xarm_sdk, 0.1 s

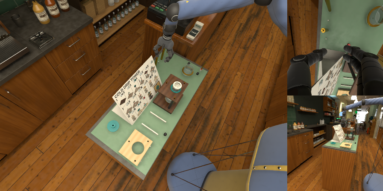R 856 -414 1066, -1 1 -100, -99 -11 1, 49, tips 0 -36 176, 15 35 178, -15 36 178. Base. Camera 583 354 1910, 21 -43 -88, -83 -56 8
arm.set_servo_cartesian([856.3, -414.2, 1066.0, 179.5, 0.4, -83.5])
arm.set_gripper_position(274)
arm.move_thumb(0.0, -36.1, 176.3)
arm.move_index(15.2, 35.1, 178.1)
arm.move_middle(-15.2, 36.1, 177.9)
base.move(0.0, 0.0, 0.0)

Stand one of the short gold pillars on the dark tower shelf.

arm.set_servo_cartesian([891.0, -441.5, 1053.1, 179.9, 0.2, -87.2])
arm.set_gripper_position(243)
arm.move_thumb(0.0, -32.8, 176.3)
arm.move_index(15.2, 32.3, 178.1)
arm.move_middle(-15.2, 32.3, 177.9)
